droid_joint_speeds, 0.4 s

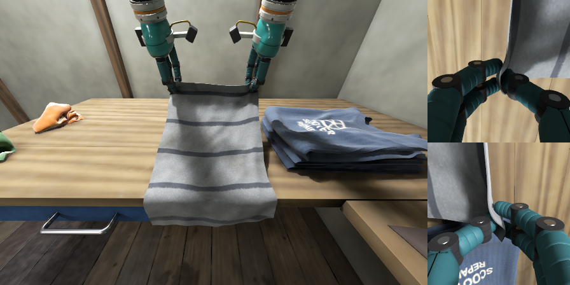R joints 116 42 -115 80 99 -47 60, 623 -111 990, 42 4 -90, 91 0 42, 0, tips 0 -5 146, 12 3 148, -12 3 147. L joints 118 41 -120 80 -76 44 -122, 622 111 989, 42 -5 -91, -91 0 -42, 0, tips 0 7 147, 12 -4 148, -12 -3 148. Torso joints 486. Base. Head 0 32. Camera 198 0 1065, 85 0 -53, 0 -100 0

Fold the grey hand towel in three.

[-0.19, -0.21, -0.08, -0.38, -0.11, 0.24, -0.03, 1.00, 0.000, 0.000, 0.000, 0.000, 0.000, 0.000, 0.000, 0.000, 0.000, -0.20, -0.19, -0.06, -0.33, -0.19, -0.22, 0.05, 1.00, 0.000, 0.000, 0.000, 0.000, 0.000, 0.000, 0.000, 0.000, 0.000, 0.001, 0.000, 0.000, 0.000, 0.00, 0.00]
